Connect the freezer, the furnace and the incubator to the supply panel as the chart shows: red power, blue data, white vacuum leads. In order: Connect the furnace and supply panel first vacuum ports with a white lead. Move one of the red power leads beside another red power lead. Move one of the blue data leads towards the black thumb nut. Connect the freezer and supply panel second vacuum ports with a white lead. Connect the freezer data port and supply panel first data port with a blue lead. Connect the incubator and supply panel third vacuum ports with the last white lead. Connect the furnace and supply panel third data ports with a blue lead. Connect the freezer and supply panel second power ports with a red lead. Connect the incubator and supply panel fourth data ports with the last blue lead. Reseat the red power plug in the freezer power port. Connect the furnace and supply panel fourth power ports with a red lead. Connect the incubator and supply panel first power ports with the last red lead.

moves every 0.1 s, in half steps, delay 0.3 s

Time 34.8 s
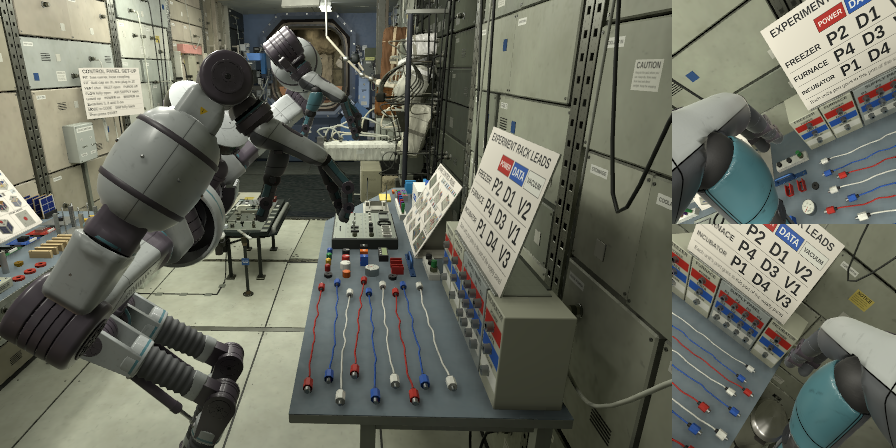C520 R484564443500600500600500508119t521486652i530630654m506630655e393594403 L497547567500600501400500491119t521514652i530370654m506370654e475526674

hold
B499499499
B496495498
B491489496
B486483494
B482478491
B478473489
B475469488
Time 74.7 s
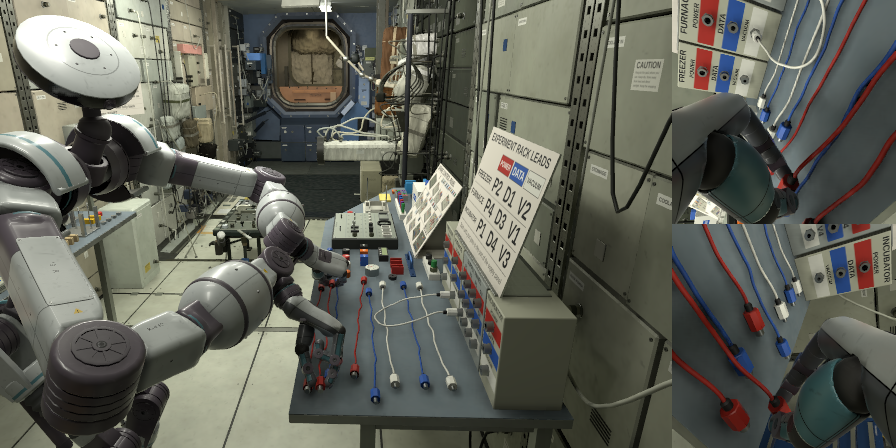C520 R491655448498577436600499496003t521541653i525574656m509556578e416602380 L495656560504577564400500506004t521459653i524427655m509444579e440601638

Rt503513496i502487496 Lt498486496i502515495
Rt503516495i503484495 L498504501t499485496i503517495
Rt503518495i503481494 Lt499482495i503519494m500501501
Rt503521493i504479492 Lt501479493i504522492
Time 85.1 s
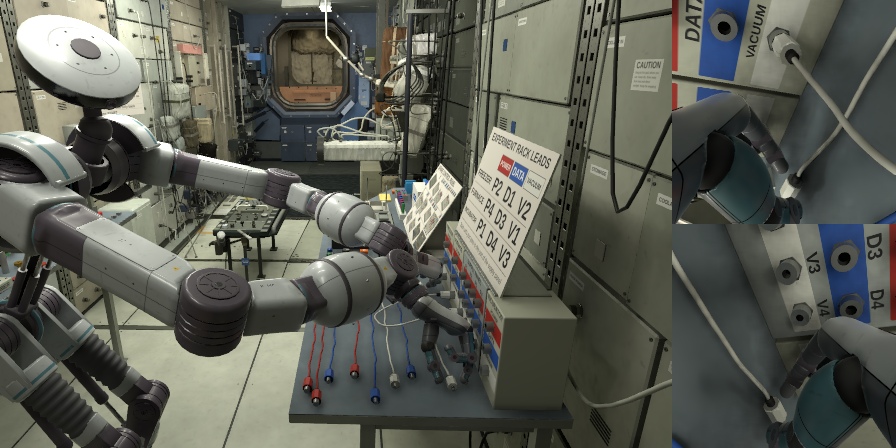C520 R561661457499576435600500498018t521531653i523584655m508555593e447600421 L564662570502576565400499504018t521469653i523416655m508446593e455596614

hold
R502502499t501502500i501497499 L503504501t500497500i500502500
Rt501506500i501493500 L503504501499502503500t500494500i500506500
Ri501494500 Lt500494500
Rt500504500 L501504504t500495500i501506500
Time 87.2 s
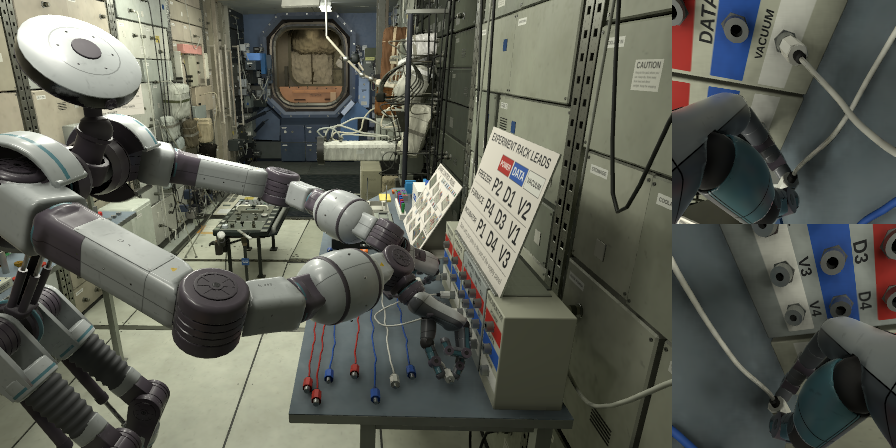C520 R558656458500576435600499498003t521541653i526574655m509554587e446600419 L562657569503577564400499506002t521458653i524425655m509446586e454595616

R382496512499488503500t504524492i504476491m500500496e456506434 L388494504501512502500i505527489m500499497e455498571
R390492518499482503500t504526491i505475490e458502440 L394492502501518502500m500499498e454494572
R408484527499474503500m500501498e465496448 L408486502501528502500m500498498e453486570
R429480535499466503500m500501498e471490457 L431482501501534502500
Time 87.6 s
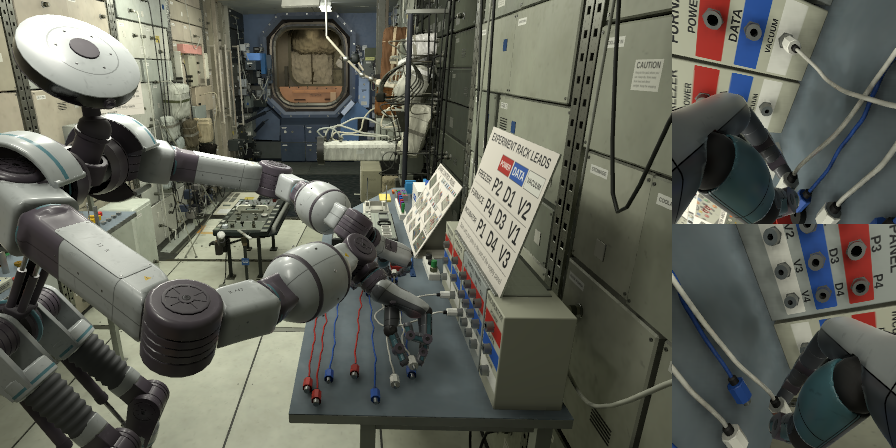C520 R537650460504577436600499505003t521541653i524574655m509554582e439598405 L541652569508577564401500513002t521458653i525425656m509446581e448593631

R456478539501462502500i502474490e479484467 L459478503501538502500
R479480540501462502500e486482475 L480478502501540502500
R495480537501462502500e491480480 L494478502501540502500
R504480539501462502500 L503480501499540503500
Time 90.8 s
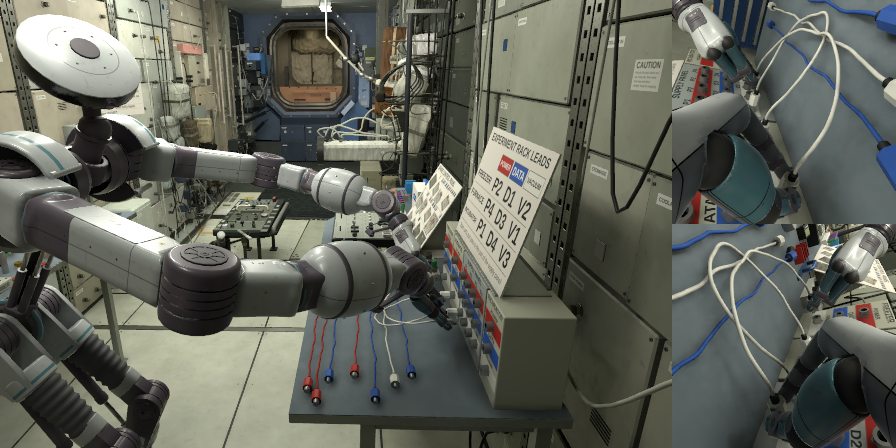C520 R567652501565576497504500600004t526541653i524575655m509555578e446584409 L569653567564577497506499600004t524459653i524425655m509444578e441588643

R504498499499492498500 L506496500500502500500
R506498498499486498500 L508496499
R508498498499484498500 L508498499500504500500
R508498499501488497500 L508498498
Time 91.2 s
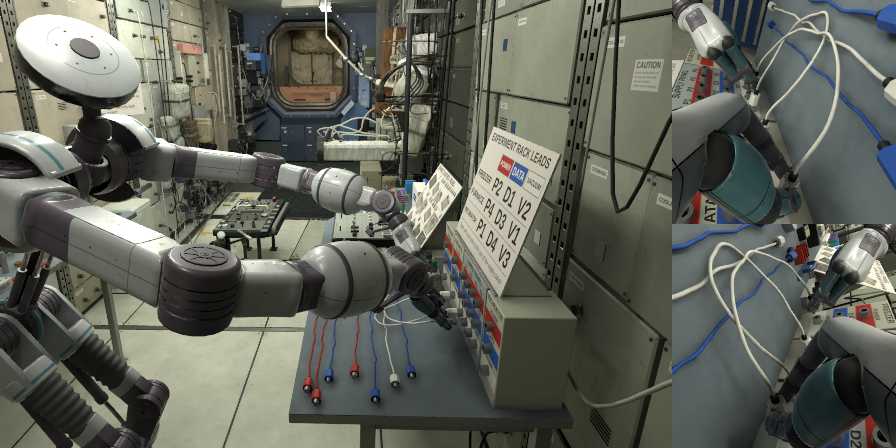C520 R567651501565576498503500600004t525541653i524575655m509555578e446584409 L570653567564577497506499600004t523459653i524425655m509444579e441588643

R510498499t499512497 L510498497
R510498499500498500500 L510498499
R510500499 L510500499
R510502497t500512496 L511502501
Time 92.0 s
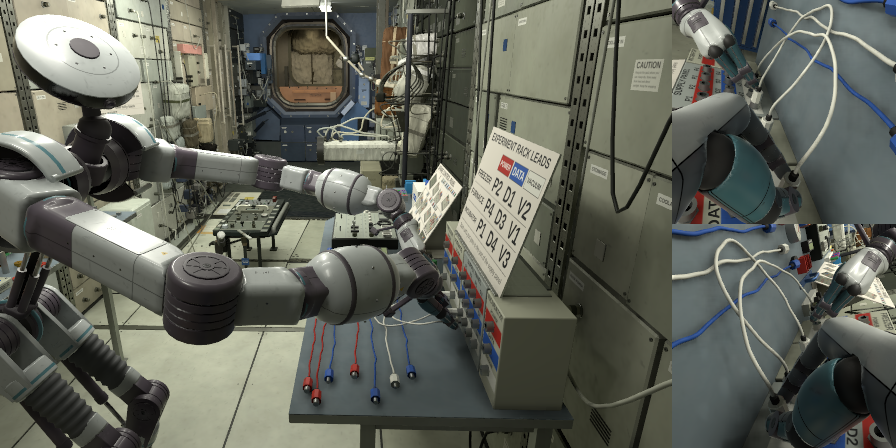C520 R570651500566575504493500600004t525541653i524575655m509555578e446590412 L573652566564577495508499600004t524459653i524425655m509444579e443589639

Rt499522492i504478492 Lt500478492i504523491
Rt499524491i504475490 Lt500476491i504526490
R508504498t500528489i505471488 L509502501t501471489i506530488
R516506497500504500500t500531488i506469487 L515504501t501469487i506532486
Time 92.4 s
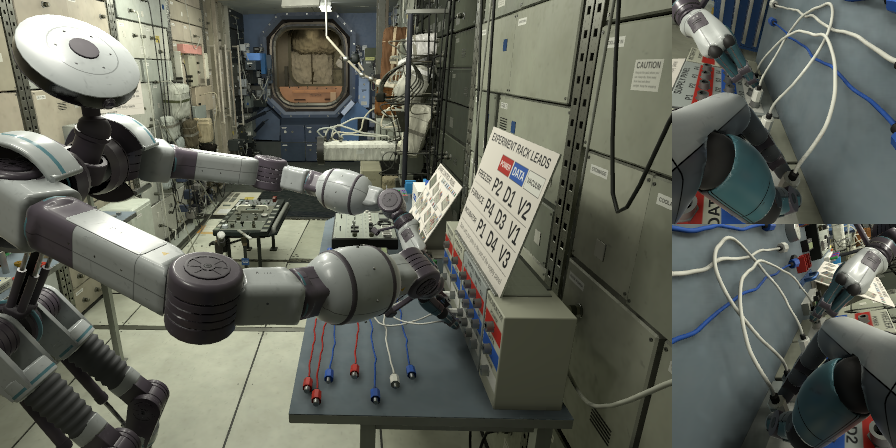C520 R571651500566575504493500600003t525541653i524575655m509555578e447590413 L573652567564577495508499600004t524458653i524425655m509444579e444589639

R522508495500506500500t500531487i504468486 L522506503
R523512499i499468485e507496515 L527508504t501468487i506533486
R528512495t502530488 L529510505t500469488
R525510494499502498500 L525512505
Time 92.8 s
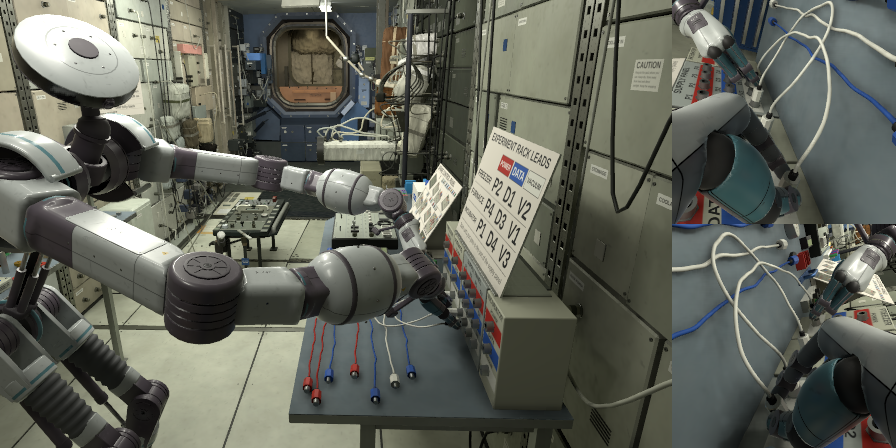C520 R572651500566575503495500600002t524542653i528575656m509555578e447590413 L574652566563577495508499600003t524458653i524425655m509444579e444589638

L518510505
R513504496 L511508501
R504502501500502500500 L504504499e497488509
R501500502 L499502498
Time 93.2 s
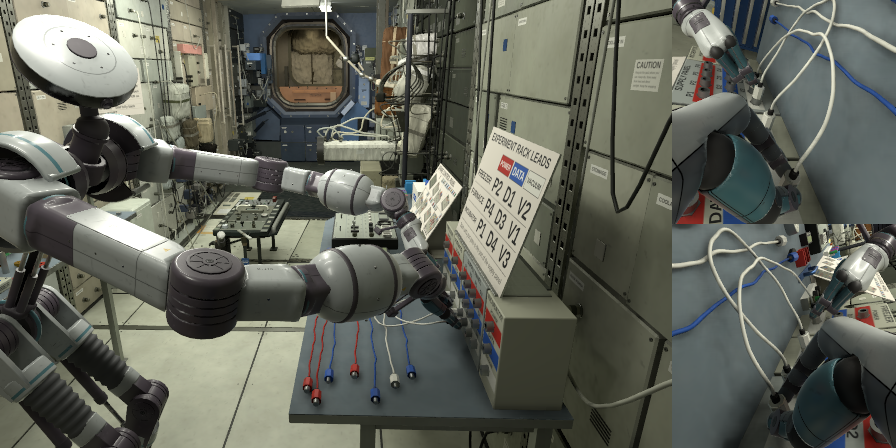C520 R573651500566575503496500600002t524543652i524575655m509555578e448589415 L575652567563577495508500600003t525457653i525424656m509444579e445590636

R496498501 L495500497
hold
Lt502469487
hold
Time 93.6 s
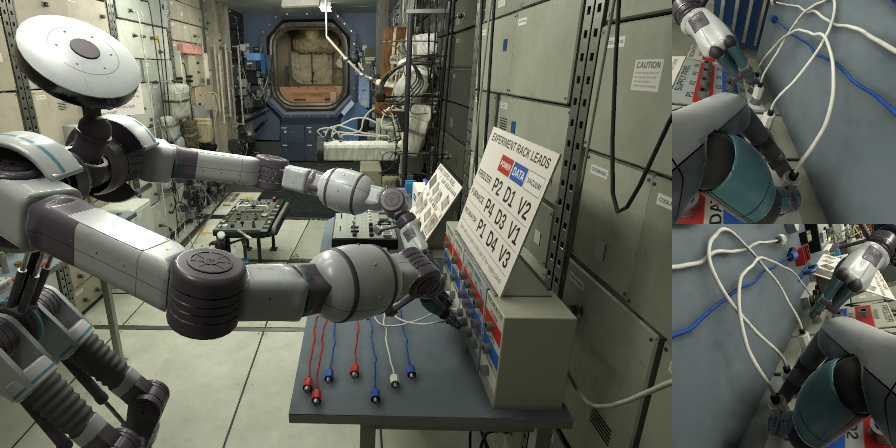C520 R572651500566575502497501600002t523542653i524575655m509555578e448588413 L575652567564577496508499600003t524458653i525425655m509444579e445588637

Rt502527490i506470488
Rt502529489i506468487 Lt502470488i505532486
Rt501514496i503484495 Lt501485496i502516495
R501498502t500501500i500500499 L499500498t501500500i501500500
Rt500500499i500501500 L501500497t500501500i501499500
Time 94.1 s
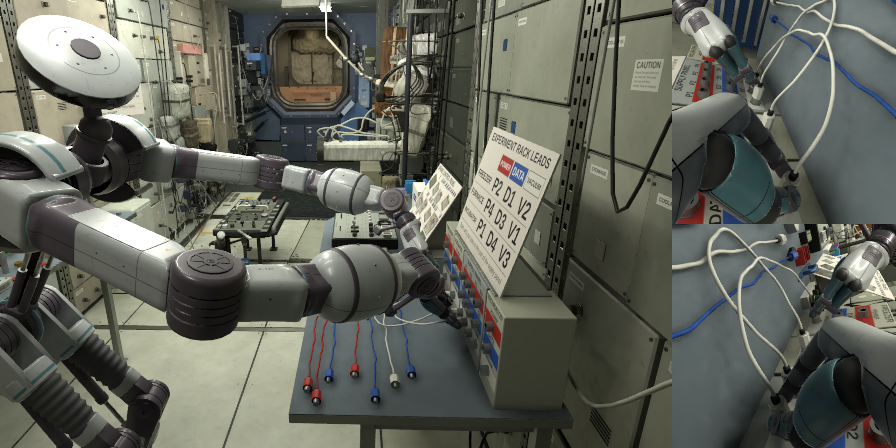C520 R572651500566575502497500600003t523542653i524575655m509555578e447588413 L575652567564577496508499600003t524458653i525425655m509444579e444588638

Rt500500499
R502500499t500500499i500501500 Lt500500499i500499500
Rt500499500 Li500498500
R489488499t499496500i499505499m500500502 L490488501t500504500i500495500m500500501
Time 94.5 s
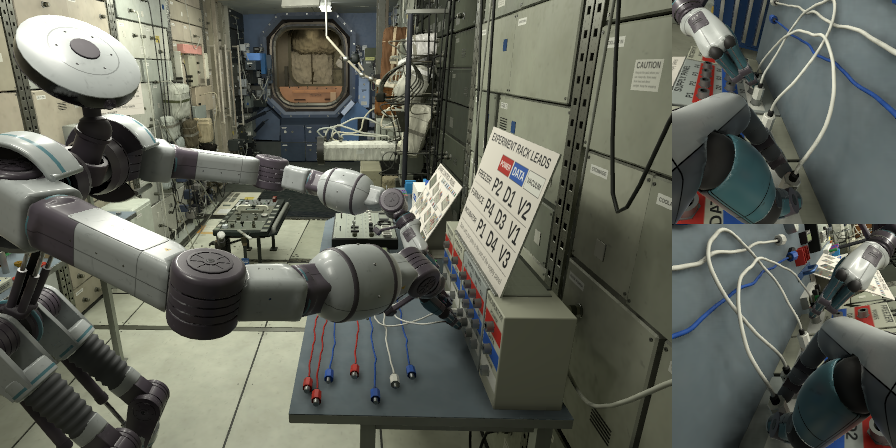C520 R572651500566575502497501600006t523540653i524577655m509555578e447588413 L575652566564577496508499600007t524461654i525424656m509444579e444588638

R472468498t499491500i499509499m500499506 L473468502t499508500i499493500m500501506
R451454484500502500500t498491501i499508500m500497507 L452452509499496498500t498510500i498493499m500502509
R432454463500504500500t499495500i500504500m500499508e464452421 L435450519499494498500t498505500m500502509e454458567
R431470449501514502500m500500508e459448419 L436466523500484500500m500500507
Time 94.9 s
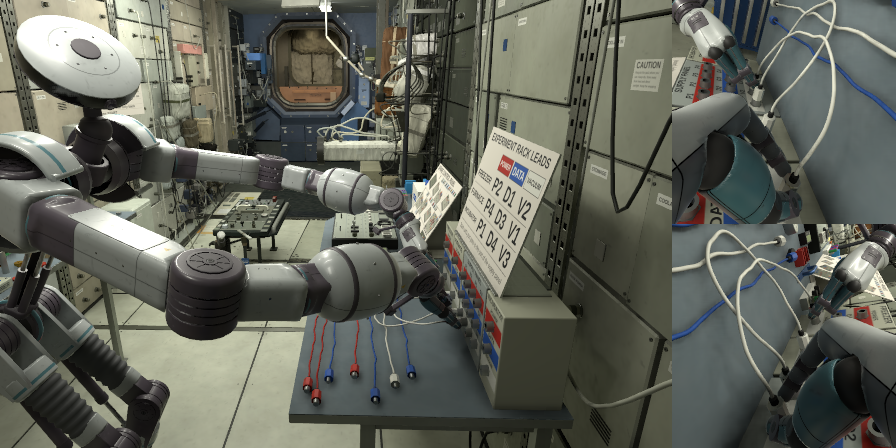C520 R571650501566575502497500600010t523537653i523579655m509555579e447588413 L574651566564577496508499600010t524463653i525420656m509444579e444588638

R444488449501526502500m500500504e459468431 L450486520501474502500m500500505
R459506456501534502500t499500500m500500503e465496450 L464504513499466503500
R472508465501536502500m500501503e473514467 L476506512498464501500m500500502e481472525
R478504471501538502500 L480506509498464501500e481498519
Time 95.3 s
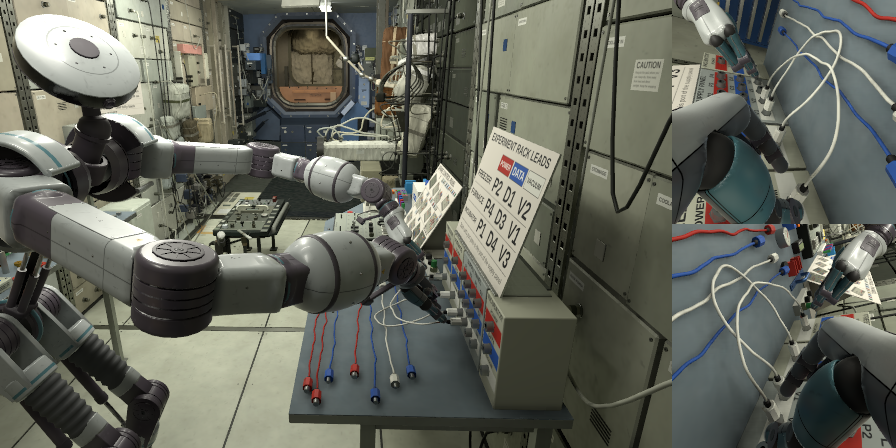C520 R559642493566575497504500600018t522531653i523585655m509554589e441578399 L562643570564576501499499600019t522470653i523415655m509446590e436580650

R479504475501540502500 L480504509500462500500
R482502476500540500500 L482502508500462500500
R484504476500540500500 L483504507500460500500m500500501
R484504478499540498500 L487504506500460500500
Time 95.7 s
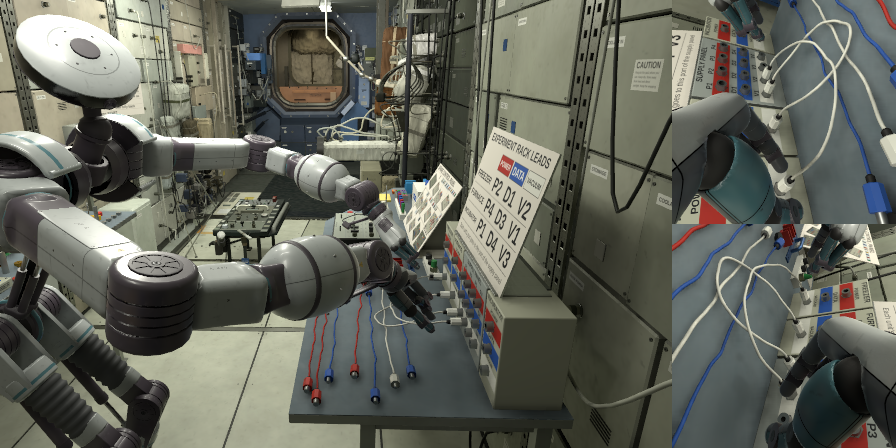C520 R553643485563576481529500596019t521531653i523585655m509554593e435580391 L557644573562577517475499597019t522470653i523414655m509446592e432575656

R484506478499542498500 L487504506500458500500
R485506480498542501500 L487504506500458500500
R488506481498542501500 L488506508502460499500e512520484
R488506483498540501500 L490506507502460499500
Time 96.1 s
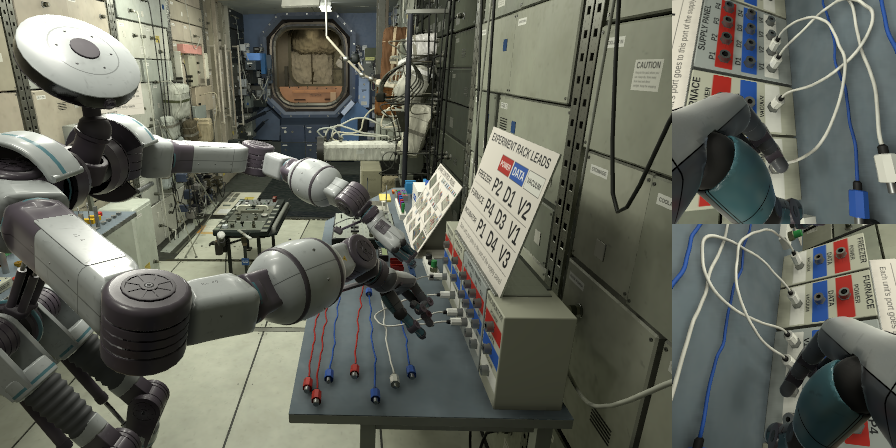C520 R549643480555576465554499584019t521531653i523585655m509555593e433587390 L553645575555577533450499586019t522470653i523414655m509446593e430579657

R488508483498540501500e514514523 L491506505502460499500
R488510483498542501500e517512526 L490508503500460500500
R491510484498542501500 L490510503500460500500
R491510486498542501500 L493510504502458499500
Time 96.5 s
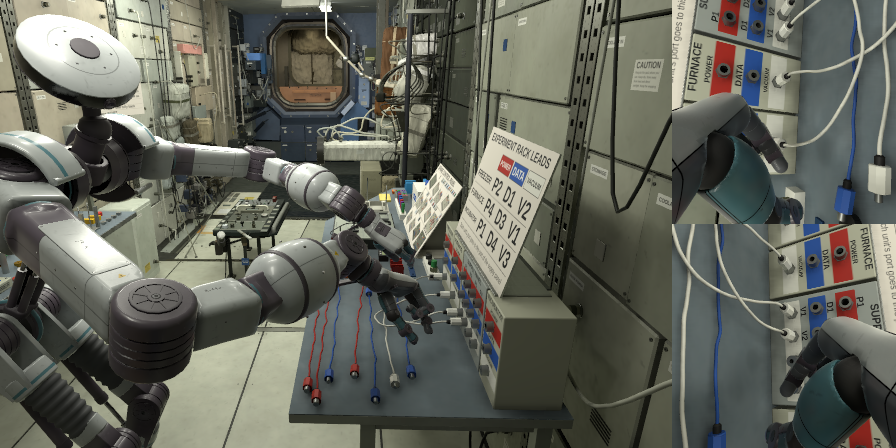C520 R546644475543576452575499566019t521531653i523585655m509555593e433592393 L550646577544577546428500569019t522470653i523414655m509446593e432584654

R492510488499542503500 L495510504503458501500
R494512489499540503500 L496512501503460501500e531512459
R495514491498540501500 L496514501503460501500e530510457
R495512491498540501500 L497514503503462501500e530512457
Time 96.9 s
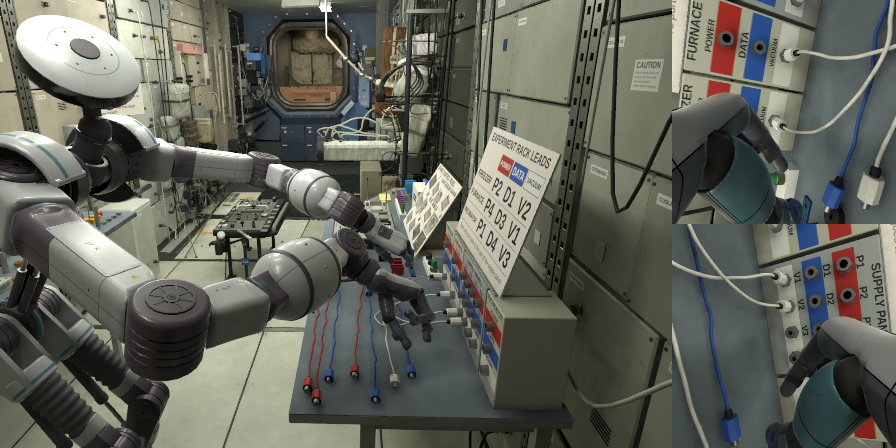C520 R544646471528576442591499542019t521531653i523585655m509555593e436595398 L548647579530577557411500546019t522470653i523414655m509446593e436588649

R496512493498538501500 L496514501501464502500e528514457
R498512492499532503500 L497512503501468502500
R499508496499524503500 L499506503503476501500
R497504497498516501500 L498506501503484501500
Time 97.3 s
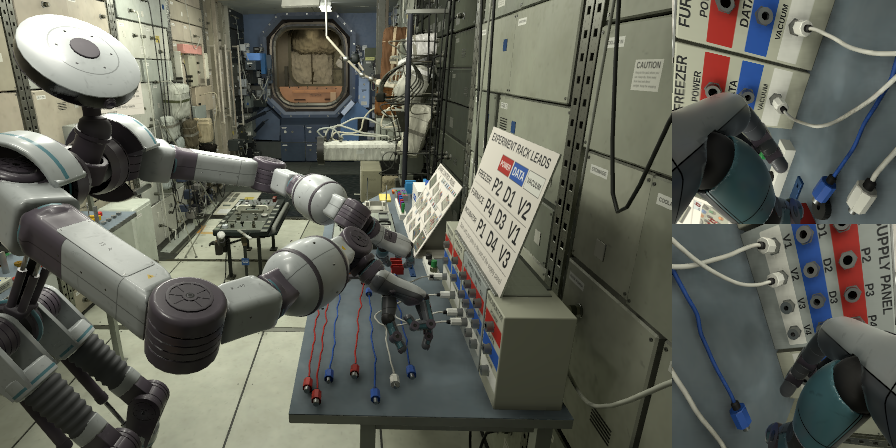C520 R542648469511577437599499515019t521531653i523585655m509555593e440598406 L547650580513577563402500521019t522470653i523414655m509446593e441591641

R497502499498508501500
hold
hold
R500500500500500500500
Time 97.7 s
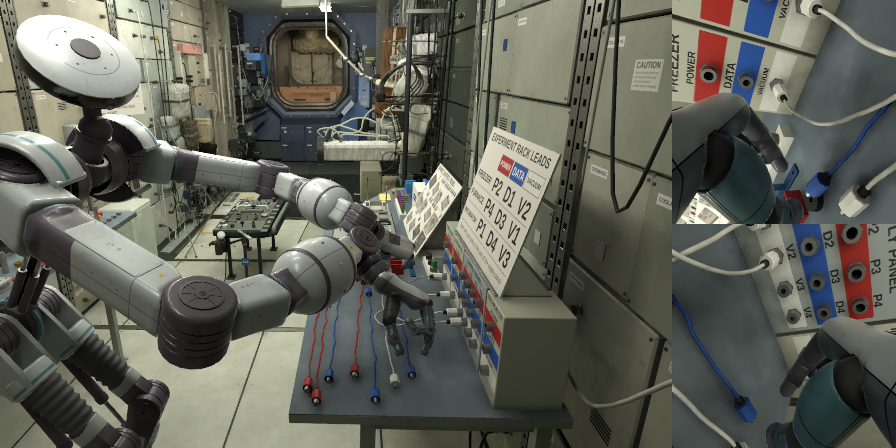C520 R541649468501577436600499500019t521531653i523585655m509555593e443600412 L546651580503577564400499506019t522470653i523414655m509446593e445593635

R500502500 L500502500
R502516499500502500500 L500512500500504500500
R502534499e501510508 L498526501501510502500
R500548500500504500500e499514509 L498538501501512502500
R500548500 L498544501500510500500
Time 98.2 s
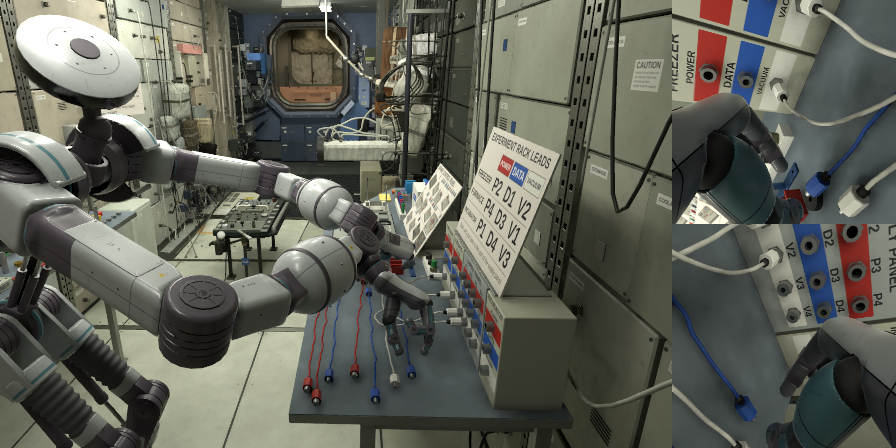C520 R541650468500576436600499499019t521531653i523585655m509555593e443600412 L546651580503576564400499506019t522470653i523414655m509446593e445593635

R500542500 L497540499500506500500
R499534498 L500532500
R500518500 L502514499
hold
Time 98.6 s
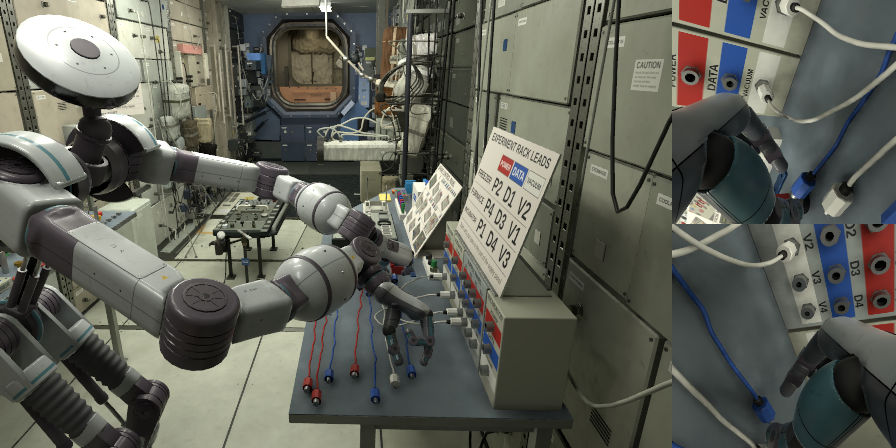C520 R541657468499576436600499497019t521531653i523585655m509555593e443603414 L546657580507576564401499512019t522470653i523414655m509446593e444595636

hold
hold
R497502499500498500500 L499502498500502500500t500499500
Rt500504500i500496500 L499502498498504501500t500495500i500504500
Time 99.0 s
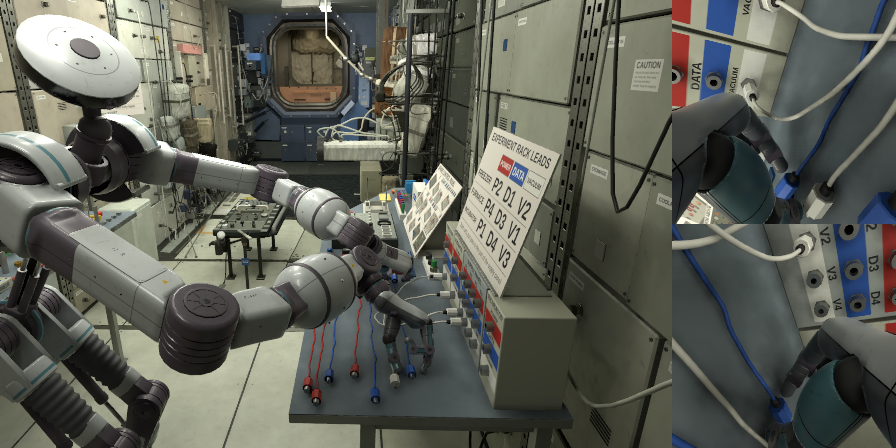C520 R541662468499576436600499497019t521531653i523585655m509555593e442605415 L546661580508576564401499513019t522470653i523414655m509446593e443597635

R498502501499496503500
R500502500 L500500500500502500500t500495500i500504500
Rt500503500i501494500 Lt500496500i501504500
Rt500503501i501494500 Lt500496500i501504500
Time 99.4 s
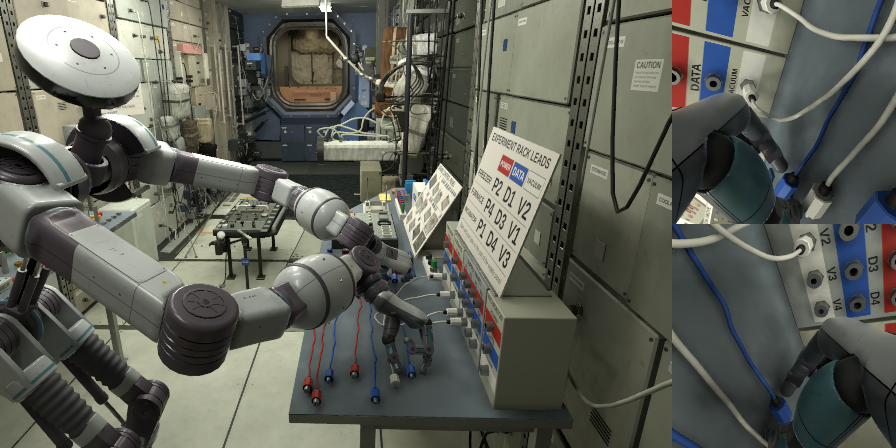C520 R541662468499576435600499498018t521531653i523586655m509555593e442605414 L546662580508576564401498515018t522468653i523415655m509446593e443597636

Ri501493500 Lt499496500i500504500
Rt500504500i501491499 Lt500496500i500504500
Rt500505500i501490499 Lt500496500i500504500
Rt500506500i501490499 Lt500500499i500501500
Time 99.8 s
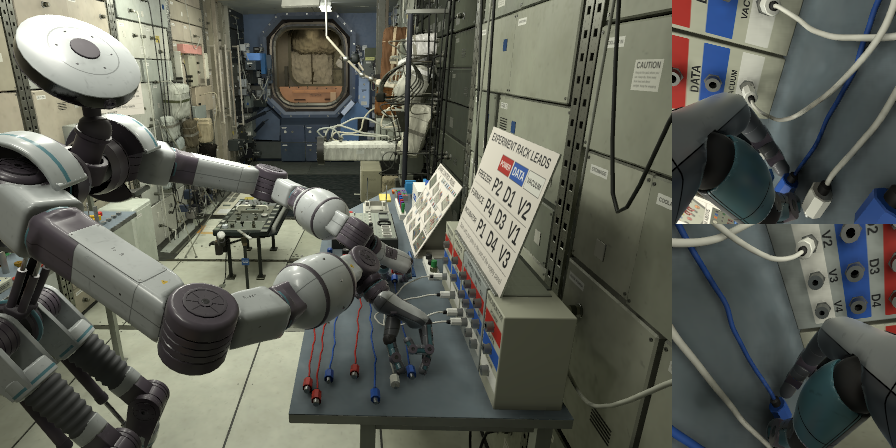C520 R541662468500576435600500499013t521536653i523584656m509555593e442605414 L546662580509576564401499516009t522463653i524420655m509446593e443597636

Rt500505500i501491499 Lt501495498i501505498m500500499
Rt500499500i501490499 L500500500t501490497i502510497m500501496
Rt500504499i501492498 Lt501486496i502513496
R496498499t501511497i502486496m500500498 L497492499t501482495i502516495m500500496
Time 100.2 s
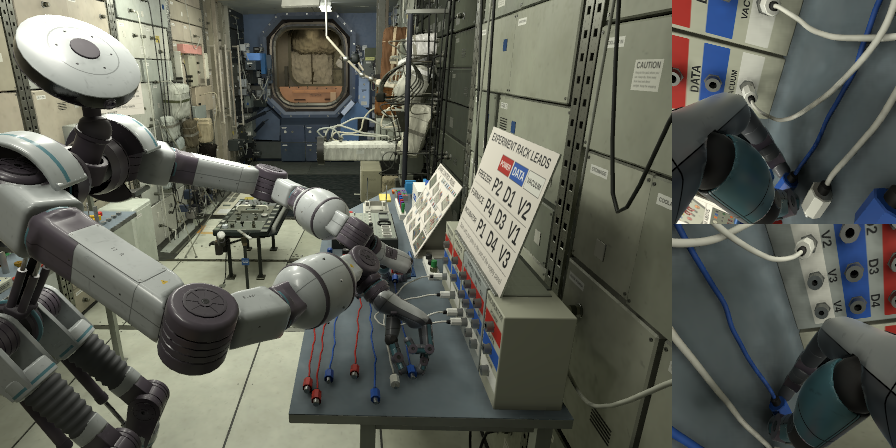C520 R541661468500576435600500499006t521540654i523579656m509555593e442605414 L546662580509576564401499516005t521460653i523423655m509446593e443597636

R490478503t502520493i504479492m500499496 L492472496t503477492i504522492m500500496e501484508
R479456507t503527490i505473489 L479452494499502498500t503477492i504523492m500500496e495474518
R452442509500496500500t502521493i503480493m500500496 L452442494499506498500t504477492i504523491m500500496
R423448514500490500500t502518494i502483494m500500496 L423448495500510500500m500500496
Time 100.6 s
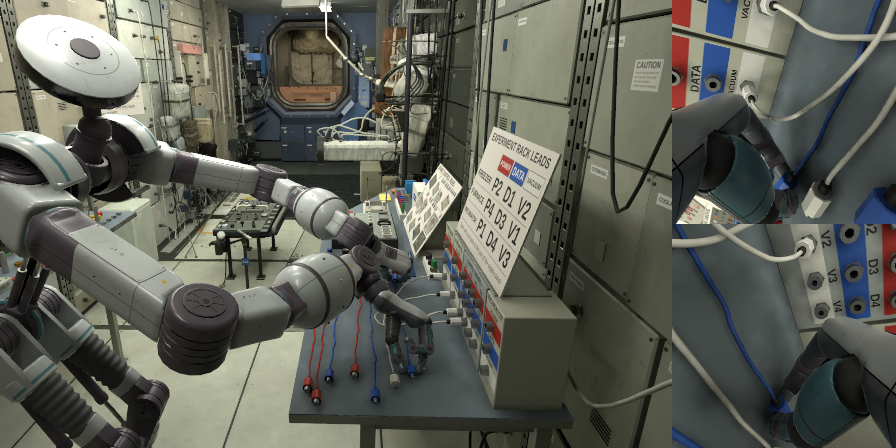C520 R541661468500576435600500499004t521541654i523576656m509555593e442605414 L546661580509576564401498516003t521459653i524424654m509447589e443597636

R404464516500482500500t502515495i502486495m500500496e471490442 L403464498501516502500t504477492i503523491m500500496
R408472521500476500500t503518494i503483494m500500496e472488446 L405474497501522502500
R433472528501470502500t503520493i504480493m500500496e480482458 L430474497501530502500m500499497
R463468537499466503500t503523492i504477492m500500496 L460468494501536502500
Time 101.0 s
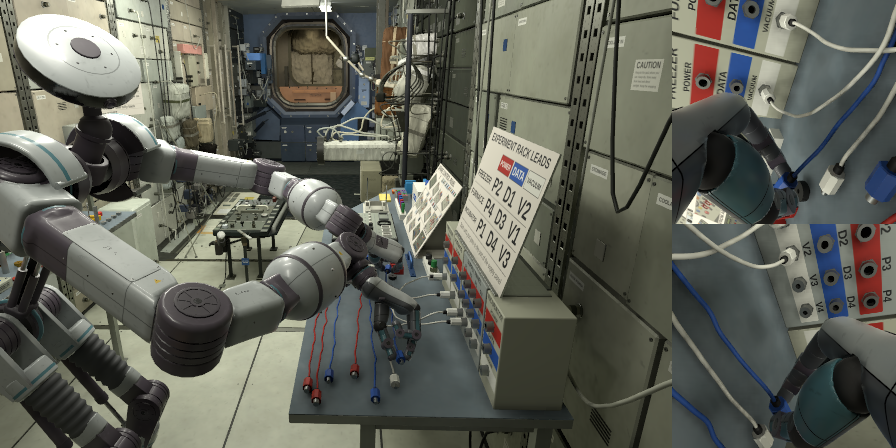C520 R532652469502576435600499503003t521541653i524575655m509554587e440602408 L537652579512576563402500520002t521458652i524425654m509446584e439593643

R487462540499464503500t503525491i504475490m500500496 L485464492501538502500e466466544
R500464540501464502500t503526491i503473490m500501497 L498464492499538503500m500499498e469466539
R508460539503464501500i504473490 L508460491498540501500e471466534
R512462538503462501500m500501498 L512460492498540501500e471470533
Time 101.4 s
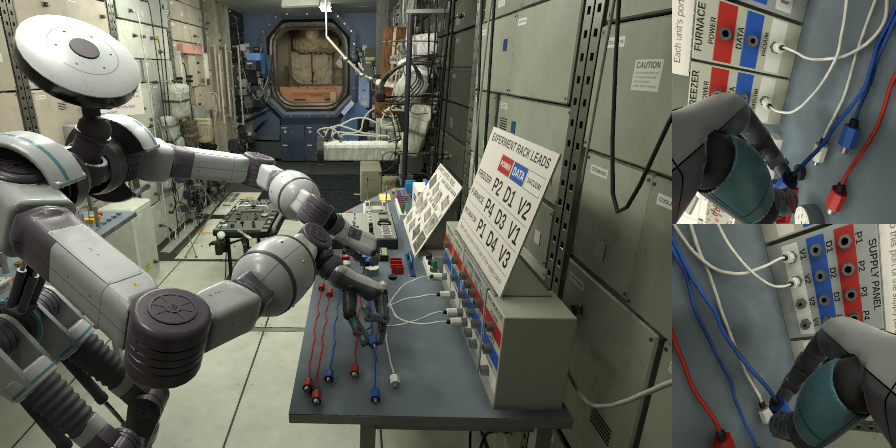C520 R519646475516576437597499523002t521542653i525575655m509554582e435599399 L523645577525576560408499539003t521458652i524425654m509446580e430589655

R517460539500462500500m500501499 L514462491500540500500e475470527
R523460539500462500500 L518460492498540501500e478468524
R525464540503462501500 L523464493498540501500
R529466539503462501500t505526490 L527466493498540501500
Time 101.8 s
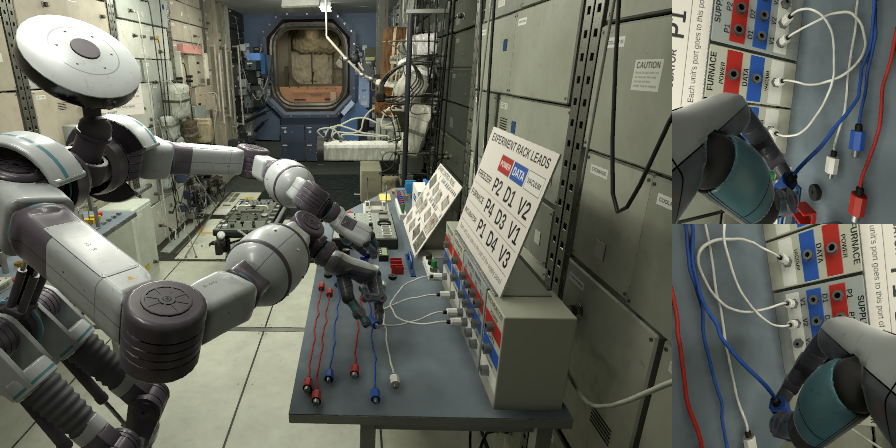C520 R520638483531576442588500547003t521542653i525575656m509555579e435594396 L524638575539576551421499562003t521458652i524425654m509445578e424582662

R533468538502460499500 L531470492500540500500
R537474537502460499500 L536474493498540501500
R541480537503460501500e506474500 L540482494498538501500
R548486537503460501500e510472505 L546488494498538501500
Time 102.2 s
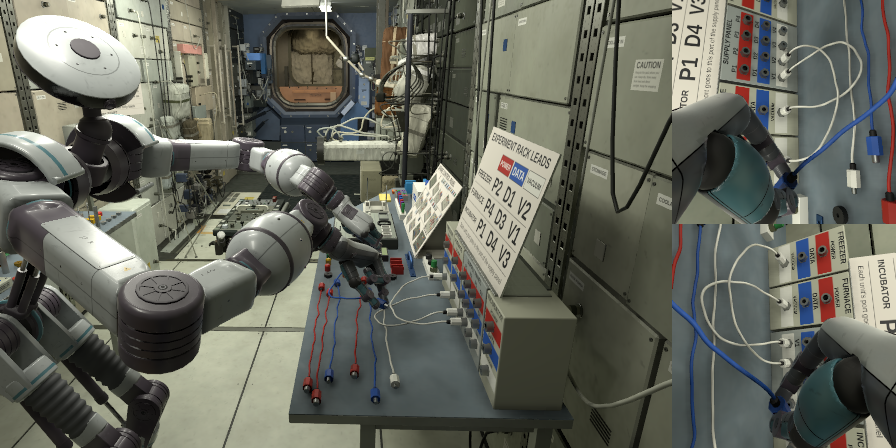C520 R525631492544576452573500568003t521542653i526575656m509556579e436589395 L529630573551576539441499581003t520458652i524425654m509445578e421577666

R556494537502460499500e514474512 L554496493500538500500t505476492
R564506536502460499500 L563510493498536501500
R574520535502460499500 L575522493498532501500
R584532534502460499500 L584538494500530500500
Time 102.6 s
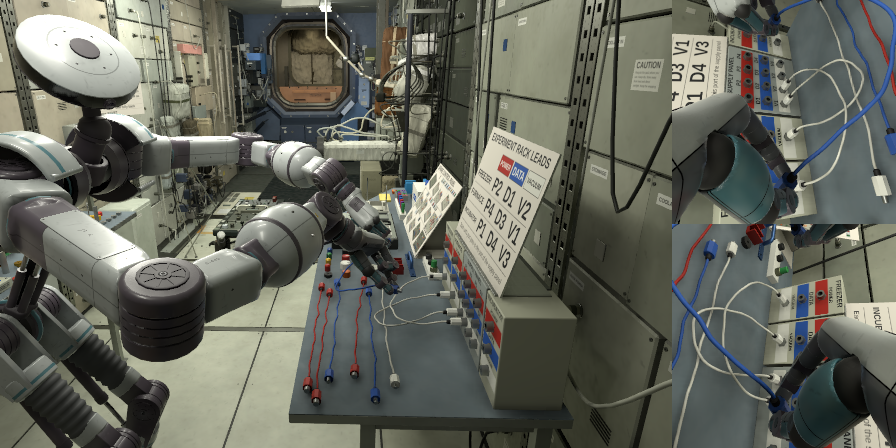C520 R534626500555576466552501585003t521542653i526575656m509556579e437584395 L536626571560577524464499593003t520458652i524425654m509445578e421572666

R589540530503462501500t506526491 L588544493499528498500
R588538526502466499500 L584544492499526498500
R578530519502474499500 L572538494500522500500
R562528510502480499500 L558530496500516500500e539532450
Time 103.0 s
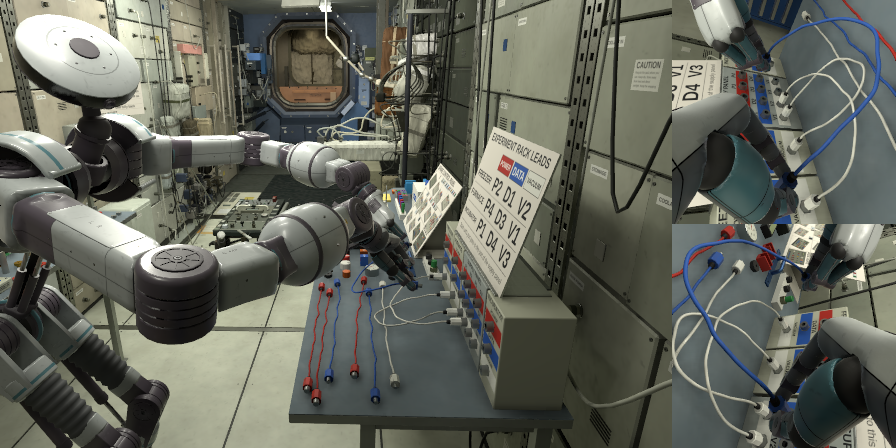C520 R548629508563576482527501596003t521542653i526575656m509556579e442581401 L551630569563577509487499599003t521458653i524425654m509445578e429572659

R545520502502488499500 L542520499499510498500e528520464
R531514498501492497500 L529512499501506497500
Ri502474490e505502509 L514506498
R504502499t505519494i501481493
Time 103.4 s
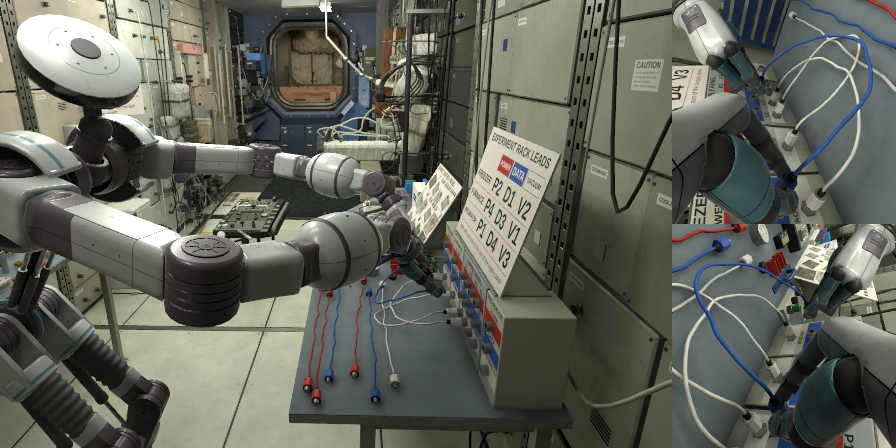C520 R563636513564576494508501600003t522542653i526575656m509556579e448581412 L566638567563577499503500600003t521458653i524425654m509445578e438581648

Rt504512496i500488496m500500499
Rt504513496
Rt502513496
hold
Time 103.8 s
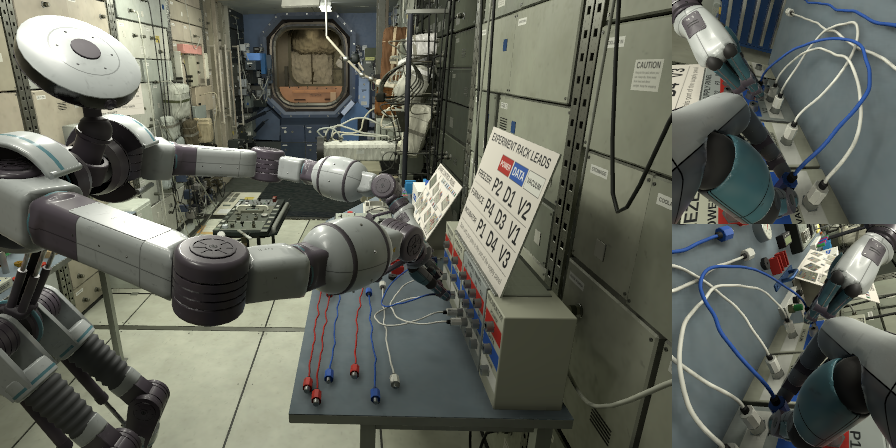C520 R567638513565576497504500600003t523542653i524575655m509556579e449582414 L570640566564577497506499600003t521458653i524425654m509445578e441582645

hold
hold
Lt506476492
Rt500513496m500500501
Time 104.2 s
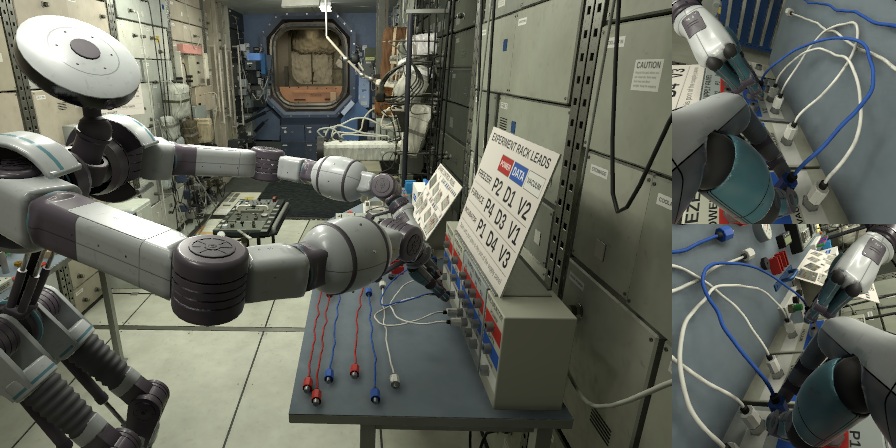C520 R567638513565576497504500600004t525541653i524576655m509556578e449583414 L570640566564577497505499600003t521458653i524425654m509445578e441582645

hold
hold
hold
hold
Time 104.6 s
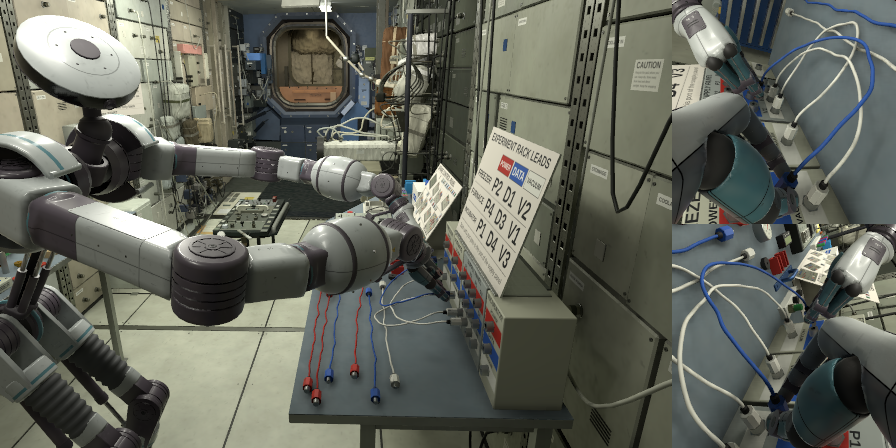C520 R567638513565576497504500600004t525541653i524576655m509556578e449583414 L570640566564577497505499600003t522458653i524425654m509445578e441582645

hold
R508498498501490502500t499513496i502487496 L503500501501502508500
R514498498501482502500 L504500501501502516500
R518500496501486502500t499514496i502485496 L506498500500502521500
R515502500t501517495i503483495 L506502498500502521500
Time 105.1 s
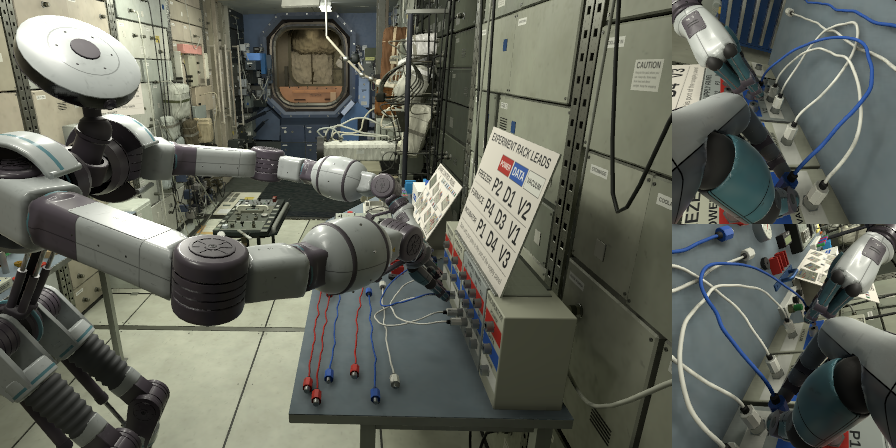C520 R567638513565576497504500600004t524541653i524576655m509556578e449583414 L569640567564577497506499600003t522458653i524425654m509445578e441582645

R511498501t501515496i503484495 L504500501501502516500
R509498501t501513497i502487496 L502500499500500513500
R510502499t500516495i502484495 L501500502501500508500
R512504498t500519494i502482494
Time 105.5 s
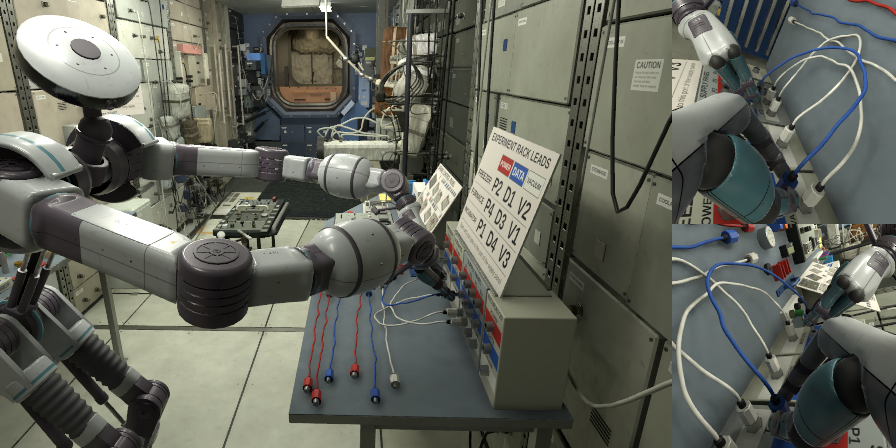C520 R570638512564577503496500600004t523541653i524575656m509556579e450585417 L570640566553585496508500600003t522458653i524425654m509445578e445581640

Rt500521493i503480493 L503500501
R508502498t500523492i504477492
Rt500526490i504475490
Rt501527490i505474490
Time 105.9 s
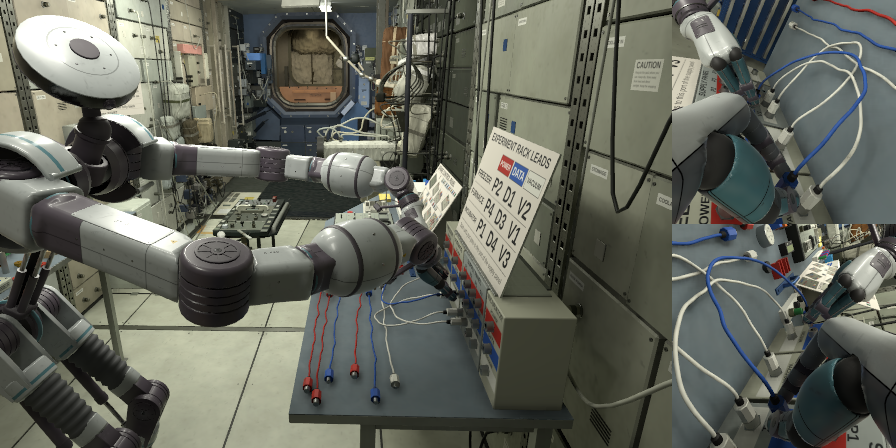C520 R571638512564577503496500600004t524541653i524575655m509556579e450586418 L570640567549587496508500600003t522458653i524425654m509445578e447581637

Rt500526490
hold
hold
L503504501
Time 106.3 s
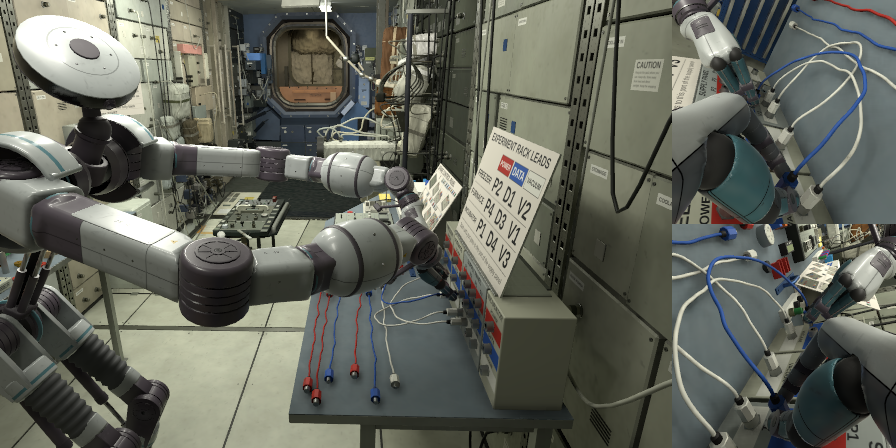C520 R572638512564577503496500600003t524542653i525575656m509556579e450586419 L570640567549587496508500600003t522458653i524425654m509445578e447581637

hold
hold
hold
L502502499
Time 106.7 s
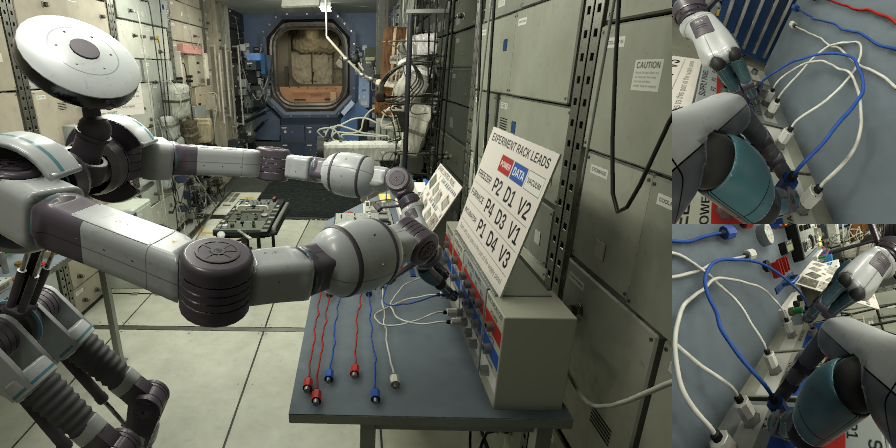C520 R572638512564576503496500600003t524542653i527575656m509556579e450586418 L570640567549587496508500600003t522458653i524425654m509445578e447581637

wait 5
R513506502500506500500t501529489i502470487 L503500501501498496500t504473490i505526490
R521508502500512500500t502532487i503467485 L504498501499496492500t504470488i505528488
R525508498 L504500501499496490500i505529488
R527510498i500467485 L506502500499496492500
R523512495 L510506499
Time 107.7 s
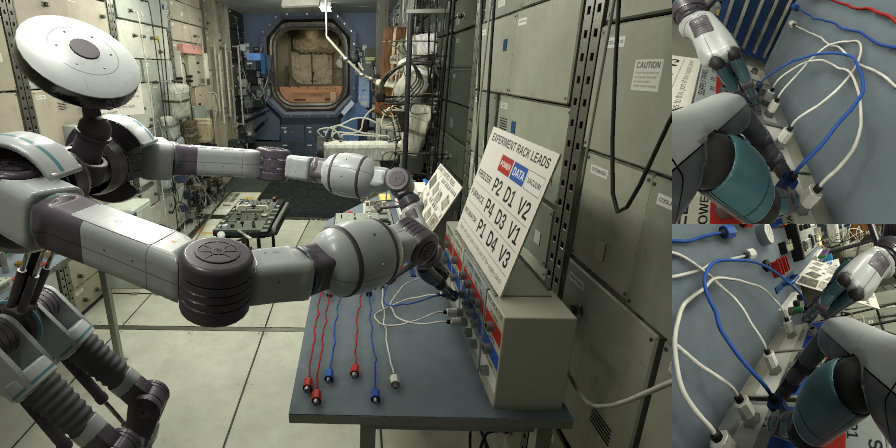C520 R572638512564577502497500600003t524542653i528575656m509556579e451586419 L570640567550587497507499600003t522458653i524425654m509445578e447581637

R519510494499502498500t501532487 L514504498
R514506498 L516506499500500500500
R505502503e501488497 L517508501e506496492
R501500504 L515508501
